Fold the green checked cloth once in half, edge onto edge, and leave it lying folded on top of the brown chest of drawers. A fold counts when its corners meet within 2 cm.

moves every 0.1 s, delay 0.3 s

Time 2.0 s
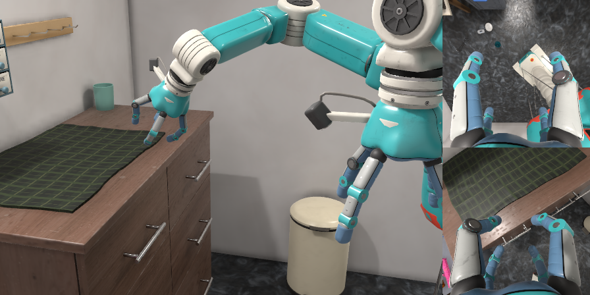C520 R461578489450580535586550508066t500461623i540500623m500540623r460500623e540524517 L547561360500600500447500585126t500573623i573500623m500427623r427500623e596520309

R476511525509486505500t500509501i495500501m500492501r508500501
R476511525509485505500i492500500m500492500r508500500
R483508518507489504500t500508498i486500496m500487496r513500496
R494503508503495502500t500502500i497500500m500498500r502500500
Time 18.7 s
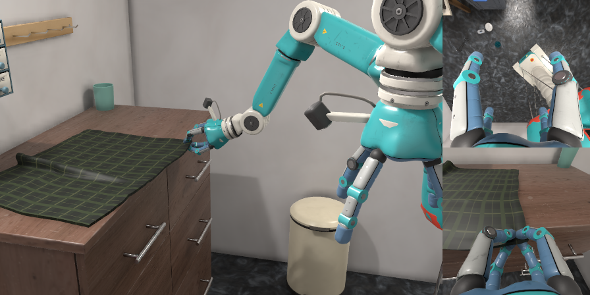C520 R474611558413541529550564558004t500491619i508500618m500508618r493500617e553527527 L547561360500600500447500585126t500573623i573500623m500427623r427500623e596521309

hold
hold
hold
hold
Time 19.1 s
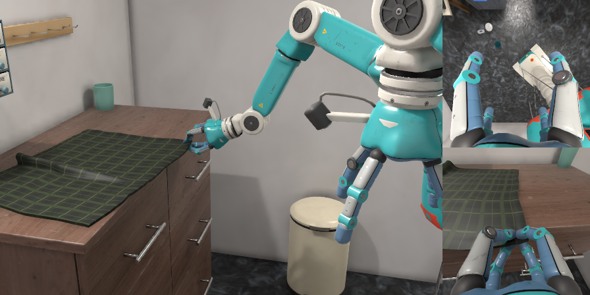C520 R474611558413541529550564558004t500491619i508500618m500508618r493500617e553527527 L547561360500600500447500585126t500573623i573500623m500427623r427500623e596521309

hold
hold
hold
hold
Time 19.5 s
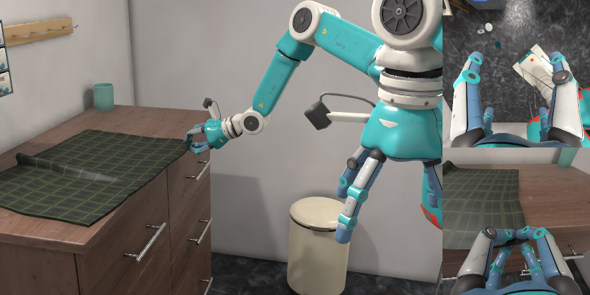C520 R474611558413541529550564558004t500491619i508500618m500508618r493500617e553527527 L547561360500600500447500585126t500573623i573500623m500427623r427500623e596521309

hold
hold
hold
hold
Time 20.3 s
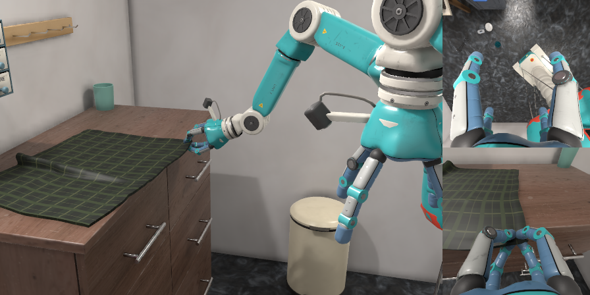C520 R474611558413541529550564558004t500491619i508500618m500508618r493500617e553527527 L547561360500600500447500585126t500573623i573500623m500427623r427500623e596521309

hold
hold
hold
hold
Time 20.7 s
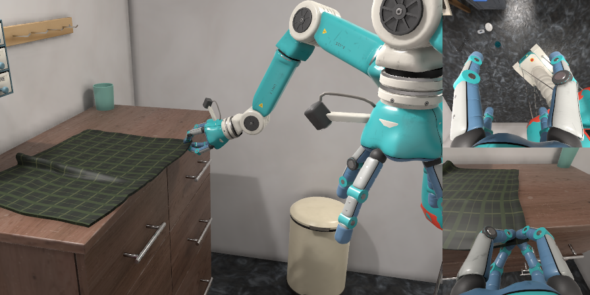C520 R474611558413541529550564558004t500491619i508500618m500508618r493500618e553527527 L547561360500600500447500585126t500573623i573500623m500427623r427500623e596521309

hold
hold
hold
hold
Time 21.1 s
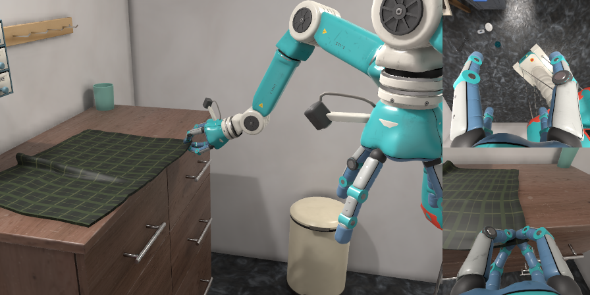C520 R474611558413541529550564558004t500491619i508500618m500508618r493500618e553527527 L547561360500600500447500585126t500573623i573500623m500427623r427500623e596521309

hold
hold
hold
hold
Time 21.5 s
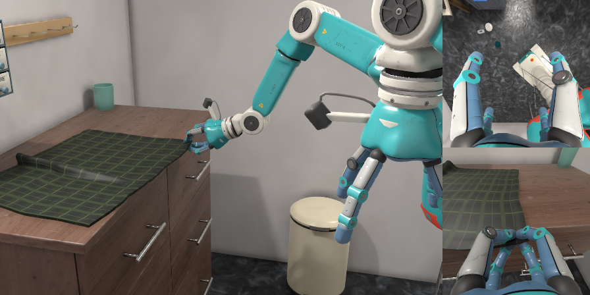C520 R474611558413541529550564558003t500491619i508500618m500508618r493500618e553527527 L547561360500600500447500585126t500573623i573500623m500427623r427500623e596521309

hold
hold
hold
hold
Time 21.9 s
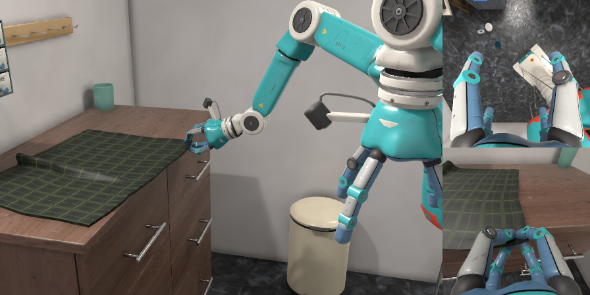C520 R474611558413541529550564558003t500491619i508500618m500508618r493500618e553527527 L547561360500600500447500585126t500573623i573500623m500427623r427500623e596521309

hold
hold
hold
Rr527500477
hold
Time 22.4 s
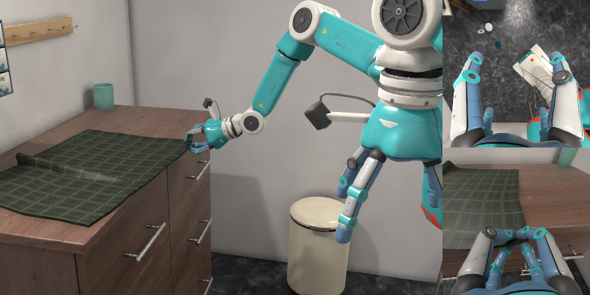C520 R474611558413541529550564558003t500491619i508500618m500508618r493500618e553527527 L547561360500600500447500585126t500573623i573500623m500427623r427500623e596521309

hold
hold
R508491498499501499500
R517485496498503497500
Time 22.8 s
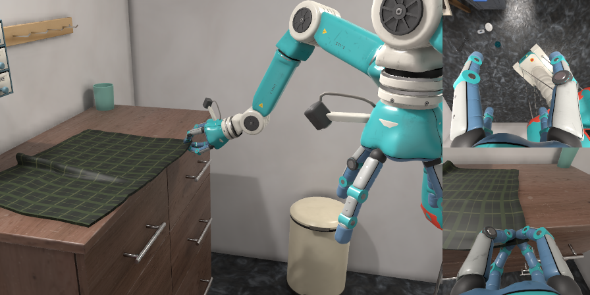C520 R474611558413541529550564558003t500491619i508500618m500508618r493500618e553527527 L547561360500600500447500585126t500573623i573500623m500427623r427500623e596521309

R524483493498505496500
R526487491498506495500
R527490489498506495500
R528492488498506495500
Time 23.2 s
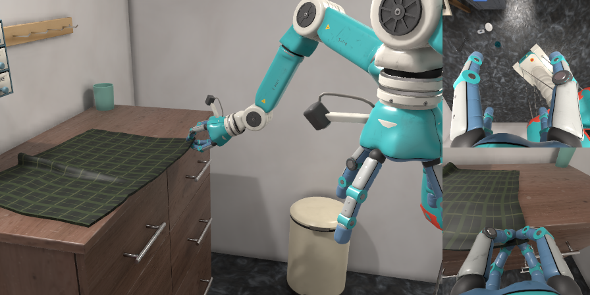C520 R477608557415543530552564556003t500491619i508500618m500508618r493500618e556523528 L547561360500600500447500585126t500573623i573500623m500427623r427500623e596521309

R529493485498506495500e518484499
R529495483498507496500e516485498
R527496481498507496500e513488497
R526497480497507496500
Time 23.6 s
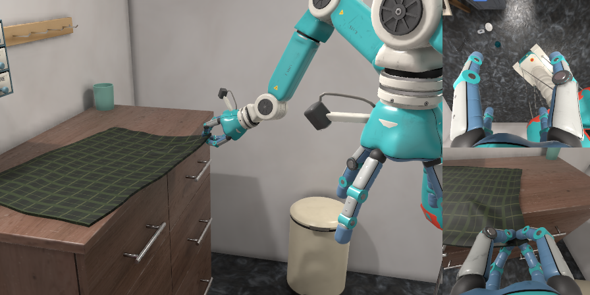C520 R489604553421550537562561550003t500491619i508500618m500508618r493500618e565514527 L547561360500600500447500585126t500573623i573500623m500427623r427500623e596521309

R526497479497507496500
R525498479498507497500
R515498487499504498500
R506499496
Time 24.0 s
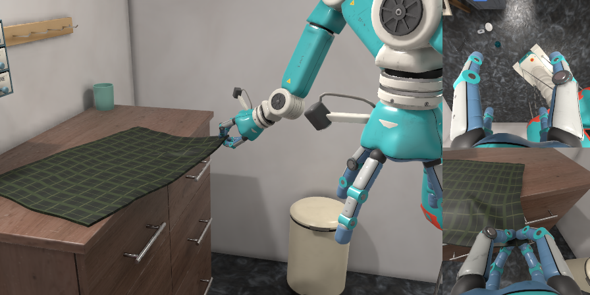C520 R501603545429556542570559541003t500491619i508500618m500508618r493500618e571509526 L547561360500600500447500585126t500573623i573500623m500427623r427500623e596521309

hold
hold
hold
hold
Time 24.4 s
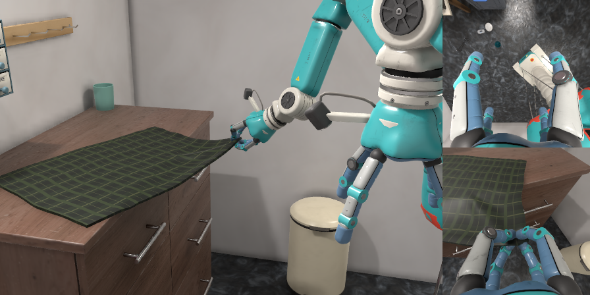C520 R508603539433559546574557535003t500491619i508500618m500508618r493500618e572506525 L547561360500600500447500585126t500573623i573500623m500427623r427500623e596521309

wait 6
R491481503499501499500
R482463506
R477457507499501498500
R474461508498501498500
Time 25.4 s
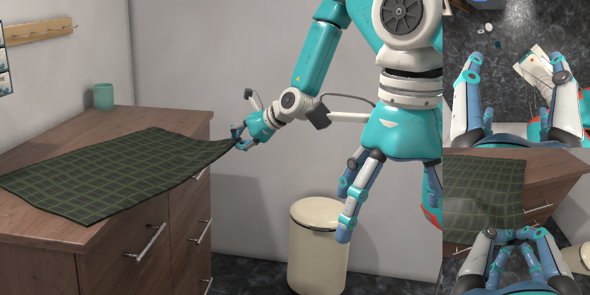C520 R508603539433559546574557535003t500491619i508500618m500508618r493500618e572506525 L547561360500600500447500585126t500573623i573500623m500427623r427500623e596521309

R470464510497502498500
R468467511497502497500e486485481
R464472511497502497500e476489479
R461477513497502497500e467493475
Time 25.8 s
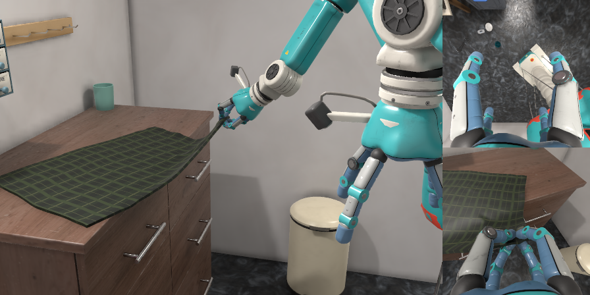C520 R499588542436561546576555533003t500491619i508500618m500508618r493500618e576497519 L547561360500600500447500585126t500573623i573500623m500427623r427500623e596521309

R461485513498502497500e463500477
R461490512498502499500e468509490
R461497513499502500500e477522511
R460503515499502500500e481534524
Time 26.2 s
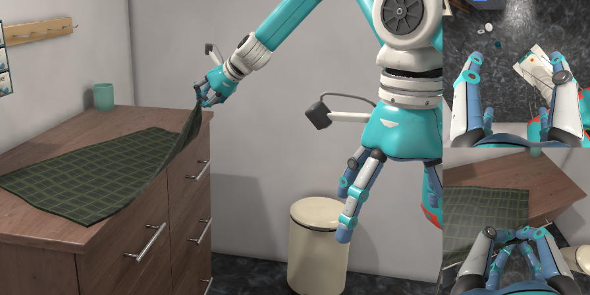C520 R484576547440566545580553528003t500491619i508500618m500508618r493500618e567492509 L547561360500600500447500585126t500573623i573500623m500427623r427500623e596521309

R460510515500502500500
R462516514501502501500
R466520513502501502500
R469523514502501502500
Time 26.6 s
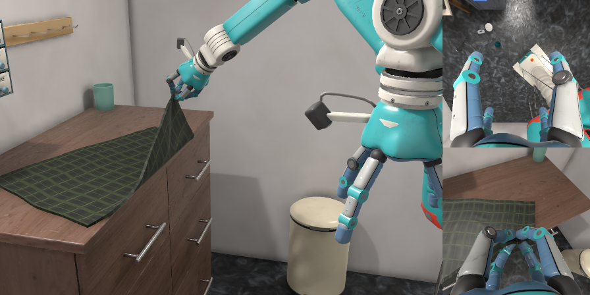C520 R466574552442568546582552525003t500491619i508500618m500508618r493500618e555501511 L547561360500600500447500585126t500573623i573500623m500427623r427500623e596521309

R473525513501502502500
R476528511
R479529507501501501500
R482529504502500501500
